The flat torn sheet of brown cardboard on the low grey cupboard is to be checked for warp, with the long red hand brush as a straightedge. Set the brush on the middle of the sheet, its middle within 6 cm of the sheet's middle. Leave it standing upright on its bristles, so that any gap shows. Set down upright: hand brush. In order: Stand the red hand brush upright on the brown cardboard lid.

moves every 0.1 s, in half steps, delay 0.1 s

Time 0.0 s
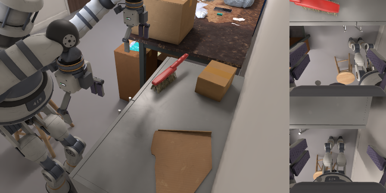C543 R454612357500600500454500411120e401574319 L489606439500600500454500411120e457579490

hold
L500502500500498500500
L502504500500496498497
L506506499501494496500
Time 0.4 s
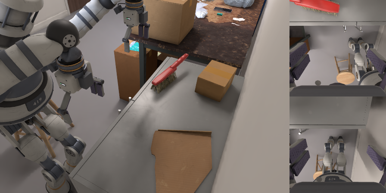C543 R454612357500600500454500411120e401574319 L489606439500600500454500411120e457579490

L508508497501490494494
L510512497501484492500
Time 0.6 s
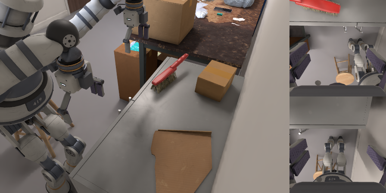C543 R454612357500600500454500411120e401574319 L490607439501600500456501410115e457579490

L514516498501478490496e504508503
L519520497502472486500e506510503
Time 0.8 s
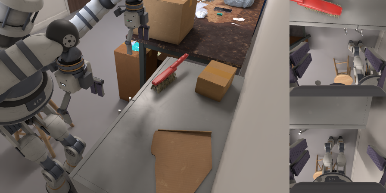C543 R454612357500600500454500411120e401574319 L491608439504600501462503407112e457579490

L521524495502468484495e508512501
L523526495504464482500e506510499
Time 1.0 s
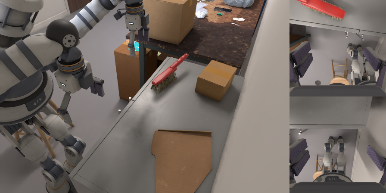C543 R454612357500600500454500411120e401574319 L493611438509600503472505404108e458580491

L525526495502464482495
L525526495502464482500
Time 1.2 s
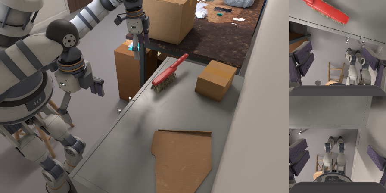C543 R454612357500600500454500411120e401574319 L496614438514599506485508401103e459581490

L523524495502466482495
L523524497504464482500
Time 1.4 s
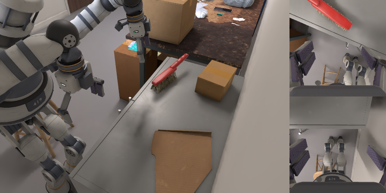C543 R454612357500600500454500411120e401574319 L498616437519598509498510400098e459581489

L523524495502464482495
L523524495502464482500
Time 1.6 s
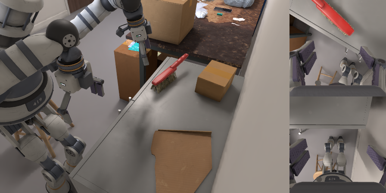C543 R454612357500600500454500411120e401574319 L501618437524596514512511401093e460581488

L525524495502466482495
L525526495504466482500e513502480
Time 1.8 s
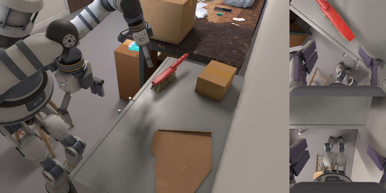C543 R454612357500600500454500411120e401574319 L503621437527595518524511404089e460580486

L525526495503466480495
L523524495503464480500
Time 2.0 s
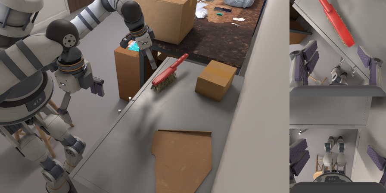C543 R454612357500600500454500411120e401574319 L506624436531592523537511408084e462580484

L523524495502464482495
L523524495502464482500
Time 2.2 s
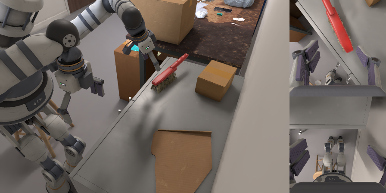C543 R454612357500600500454500411120e401574319 L508626436534590528549509413079e463580481

L525526495502466482497
L521524497502468484500
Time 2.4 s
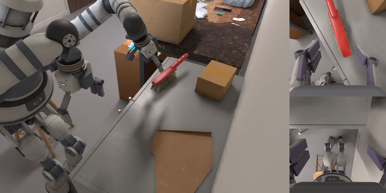C543 R454612357500600500454500411120e401574319 L510629435535588533560507420075e464580477

L518520498502472484500
L514516498502476486500
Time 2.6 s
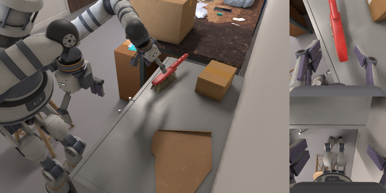C543 R454612357500600500454500411120e401574319 L512631435535586537567505426075e465580476

L510514499501482490497
L508510499501486494500
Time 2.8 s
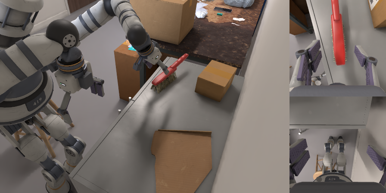C543 R454612357500600500454500411120e401574319 L514633435536583542575501433073e466580472

L504506499501492496500
hold
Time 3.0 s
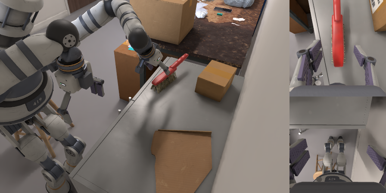C543 R454612357500600500454500411120e401574319 L515633435536583543577500436072e467580471

L500502500
L502500500500500500500e504506501
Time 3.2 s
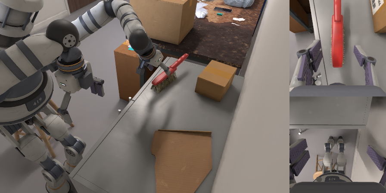C543 R454612357500600500454500411120e401574319 L515634435536582544578500437072e467580471

hold
L500500500
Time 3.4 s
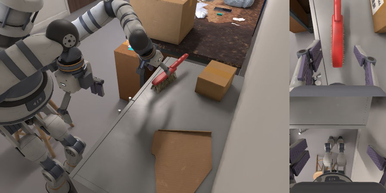C543 R454612357500600500454500411120e401574319 L515634435536582544578500437072e467581471

hold
L502504502
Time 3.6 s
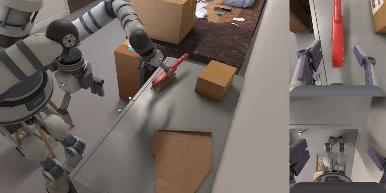C543 R454612357500600500454500411120e401574319 L515634435536582544578500437072e467581471

L503508505500500500497
L507514509
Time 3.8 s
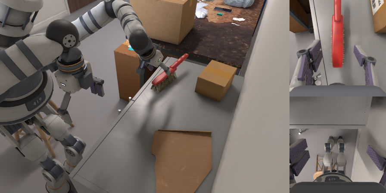C543 R454612357500600500454500411120e401574319 L515634435536582544578500437072e467581471

L509520511500500500495
L511524512
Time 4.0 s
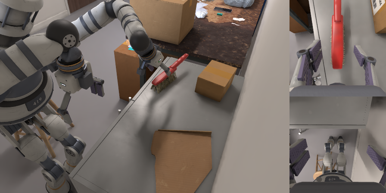C543 R454612357500600500454500411120e401574319 L516636436536582544578500437072e468582472

L512526514500500500495
L512526516
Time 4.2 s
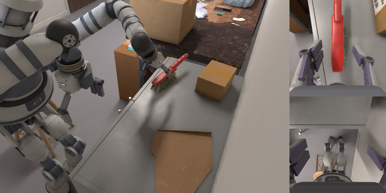C543 R454612357500600500454500411120e401574319 L517638437535582544578500438065e468583473

L512528516
L512528516
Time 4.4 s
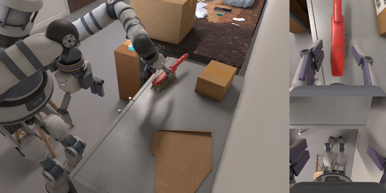C543 R454612357500600500454500411120e401574319 L518641439535582544578500438065e468584474

L512528516500500498496
L512526514
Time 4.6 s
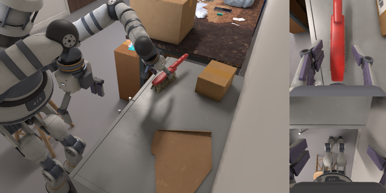C543 R454612357500600500454500411120e401574319 L519644441535582545578500438062e469585475

L511522510500500500500
L507516507
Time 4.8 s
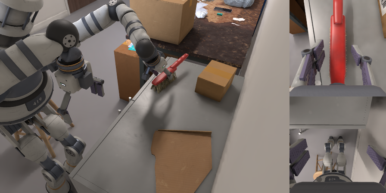C543 R454612357500600500454500411120e401574319 L521647442536582545578500438061e469586475

L503510506
hold
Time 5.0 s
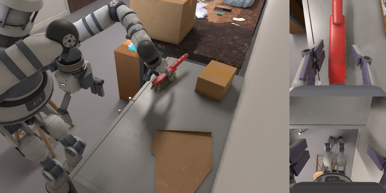C543 R454612357500600500454500411120e401574319 L521648443535582545578500438061e469587475

hold
L500500500500500500489
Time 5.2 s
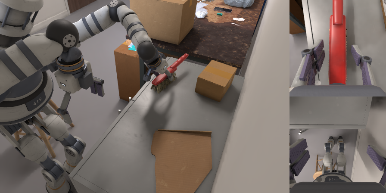C543 R454612357500600500454500411120e401574319 L521648443536582545578500438061e469587475

L500502500
L500502500500500500480e501508504
L498502498
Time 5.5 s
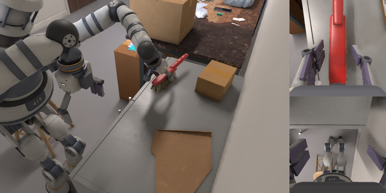C543 R454612357500600500454500411120e401574319 L521649443536582545578500438055e469587475

L498502500
hold
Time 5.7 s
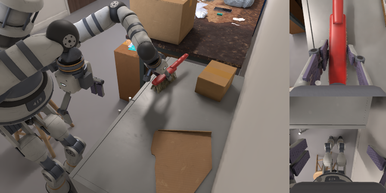C543 R454612357500600500454500411120e401574319 L521649443536582545578500438041e469588476

L500502500
L500502500500500500493
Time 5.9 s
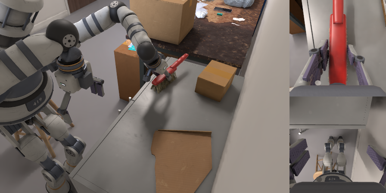C543 R454612357500600500454500411120e401574319 L521649443536582545578500438041e469588476

hold
L500500500500500500490
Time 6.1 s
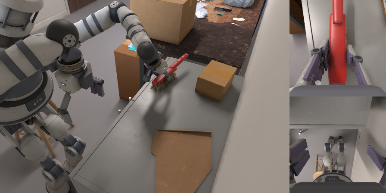C543 R454612357500600500454500411120e401574319 L521649443536582545578500438035e469588476

hold
L500500500500500500490
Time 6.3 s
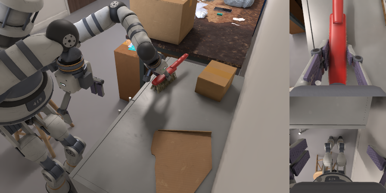C543 R454612357500600500454500411120e401574319 L521649443536582545578500438035e469588476

hold
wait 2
L500496500
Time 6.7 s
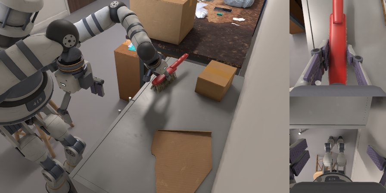C543 R454612357500600500454500411120e401574319 L521649443536582545578500438035e469588476

L500492500
L500484500
